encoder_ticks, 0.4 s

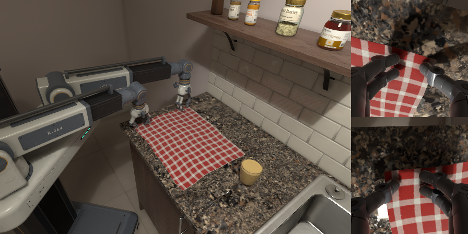R joints -57 86 118 13 -78 10, 318 341 20, -10 24 -97, 71 70 10, 27, tips 0 -23 145, 12 22 146, -12 22 146. L joints 41 87 186 6 -89 -166, 520 545 18, 6 -10 -99, 57 82 -5, 28, tips 0 23 145, 12 -22 146, -12 -22 146. Torso joints 692. Camera 646 -485 744, -14 78 -61, 98 19 2
1398,3029,118,2192,1164,2159,27,0,-23,145,12,22,146,-12,22,146,2517,3040,186,2121,1041,156,28,0,23,145,12,-22,146,-12,-22,146,692

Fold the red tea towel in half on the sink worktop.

1399,3025,121,2192,1168,2157,19,0,-19,145,12,17,146,-12,17,146,2516,3036,185,2121,1043,156,20,0,19,146,12,-18,147,-12,-18,147,692
